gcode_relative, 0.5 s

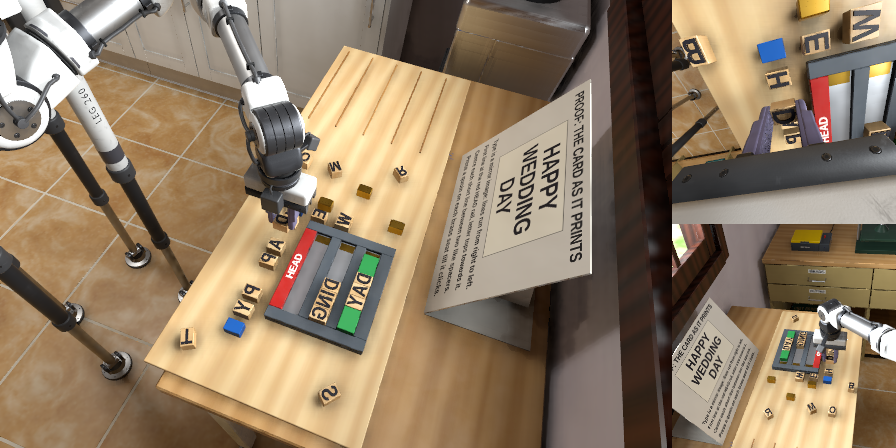R 590 209 66, 0 0 -100, 96 27 0, 29. Base. Camera 897 -122 710, -28 49 -82, 81 58 7

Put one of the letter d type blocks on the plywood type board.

G91 G1 X-0.8 Y0.8 Z-19.3 A0.0 B0.0 C0.0 S18.9
